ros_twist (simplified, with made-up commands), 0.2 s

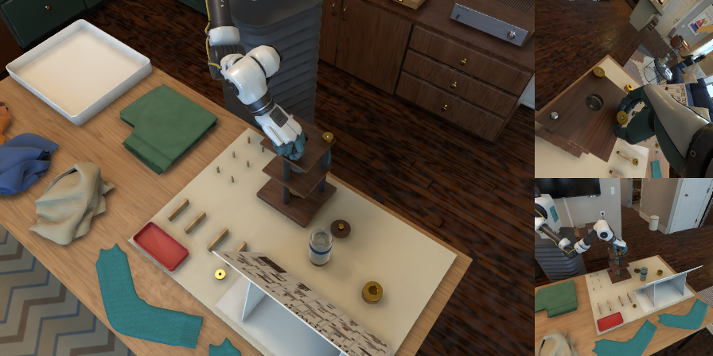R 593 -304 288, 0 -1 -100, 91 42 0, 31, tips 15 24 125, 24 70 125, 6 70 125, -10 40 64, -22 39 59. Base. Camera 1193 -683 1199, -50 27 -83, 51 86 -3

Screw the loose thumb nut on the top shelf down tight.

twist: {linear: {x: 0.003, y: 0.001, z: 0.000}, angular: {x: 0.01, y: -0.01, z: 1.97}}
gripper: {position: 0.021}
thumb: {thumb_x: -0.001, thumb_y: 0.030, thumb_z: 0.000}
index: {index_x: -0.001, index_y: -0.020, index_z: 0.000}
middle: {middle_x: 0.000, middle_y: -0.025, middle_z: 0.000}
ring: {ring_x: 0.000, ring_y: 0.000, ring_z: 0.010}
little: {little_x: 0.000, little_y: 0.000, little_z: 0.000}
cmd_vel: {linear: {x: 0.000, y: 0.000}, angular: {z: 0.00}}
